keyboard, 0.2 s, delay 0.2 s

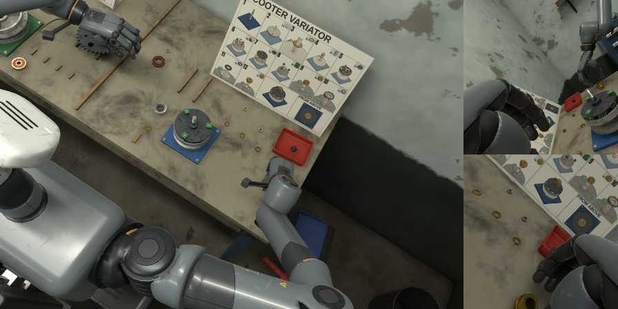R 292 1056 375, 0 100 0, 36 0 93, 39, tips 17 19 123, 26 75 124, 6 74 125, -13 40 67. L -135 920 668, 52 84 -13, -82 54 21, 31, tips 17 -23 123, 26 -70 124, 6 -71 125, -15 -71 121. Base. Camera 1106, 16 91 38, 99 -17 0

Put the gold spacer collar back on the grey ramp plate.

R> f4 x1 L> x1
